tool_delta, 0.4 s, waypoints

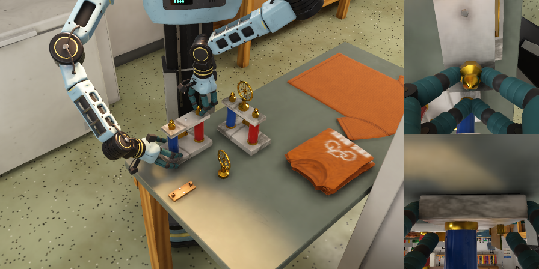R -112 954 963, 60 62 51, -64 0 77, 92, tips 19 -53 131, 19 55 131, -19 45 132, -19 -44 132. L 4 832 1046, 0 100 0, -58 0 81, 14, tips 18 14 130, 19 -16 131, -19 -5 130, -19 5 130. Base. Camera 985, 0 67 74, 100 0 0

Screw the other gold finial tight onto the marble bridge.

R500500500500500500483t500521500i500466499m500477498r500521498 L501494499500501539486t500478489i500533481m500530478r500470479 B500500500
